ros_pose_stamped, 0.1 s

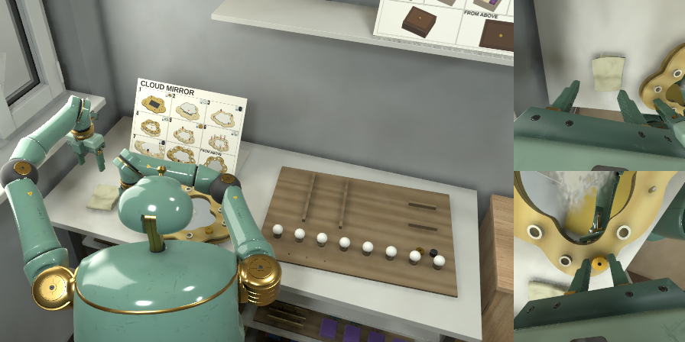R 525 112 52, 0 0 -100, -97 -25 0, 33. L 675 269 141, 0 -1 -100, -46 -89 0, 70. Base. Camera -585 -162 1163, 76 -7 -65, -7 -100 2
right_pose: {position: {x: 0.5252, y: 0.1119, z: 0.0520}, orientation: {x: 0.791, y: -0.611, z: 0.000, w: 0.002}}
right_gripper: {position: 0.0328}
left_pose: {position: {x: 0.6745, y: 0.2695, z: 0.1410}, orientation: {x: 0.971, y: -0.239, z: 0.001, w: 0.003}}
left_gripper: {position: 0.0698}
base: {forward: 0.0000, left: 0.0000, turn_left: 0.000}

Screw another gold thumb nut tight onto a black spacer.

right_pose: {position: {x: 0.5249, y: 0.1117, z: 0.0523}, orientation: {x: 0.907, y: -0.422, z: 0.000, w: 0.002}}
left_pose: {position: {x: 0.6744, y: 0.2693, z: 0.1411}, orientation: {x: 0.971, y: -0.239, z: 0.001, w: 0.003}}
base: {forward: -0.0001, left: 0.0000, turn_left: 0.000}
